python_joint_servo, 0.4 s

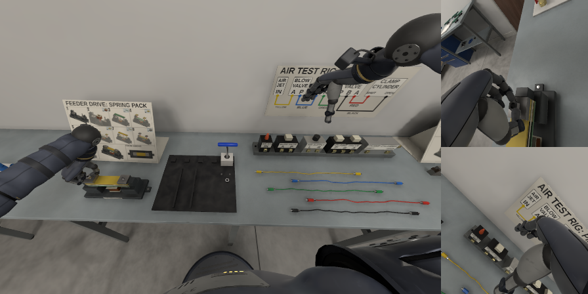R joints 2 111 11 117 95 -60 34, 467 -381 357, 0 0 -100, 100 0 0, 96, tips 15 -12 123, 21 106 124, 4 106 125, -13 107 122, -28 104 102. L joints 62 54 -70 84 49 -113 135, 517 455 92, 0 0 -100, 37 -93 0, 6, tips 18 -32 107, 18 -60 108, 7 -45 63, -10 -43 56, -22 -42 51. Torso joints 767. Base. Camera 127 -14 621, 65 -12 -75, -18 -98 0
right.servo_j([0.043, 1.942, 0.190, 2.049, 1.660, -1.045, 0.600])
right.gripper.move(0.096)
right.move_thumb(0.015, -0.012, 0.123)
right.move_index(0.021, 0.106, 0.124)
right.move_middle(0.004, 0.106, 0.125)
right.move_ring(-0.013, 0.107, 0.122)
right.move_little(-0.028, 0.104, 0.102)
left.servo_j([1.080, 0.936, -1.220, 1.460, 0.856, -1.966, 2.361])
left.gripper.move(0.006)
left.move_thumb(0.018, -0.032, 0.107)
left.move_index(0.018, -0.060, 0.108)
left.move_middle(0.007, -0.045, 0.063)
left.move_ring(-0.010, -0.043, 0.056)
left.move_little(-0.022, -0.042, 0.051)
torso.move(0.767)
base.move(0.000, 0.000, 0.000)

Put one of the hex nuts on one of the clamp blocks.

right.servo_j([0.038, 1.947, 0.194, 2.048, 1.662, -1.043, 0.602])
left.servo_j([1.093, 1.049, -1.306, 1.634, 0.783, -1.780, 2.116])
left.gripper.move(0.000)
left.move_thumb(0.017, -0.036, 0.105)
left.move_index(0.019, -0.052, 0.103)
left.move_ring(-0.010, -0.044, 0.056)
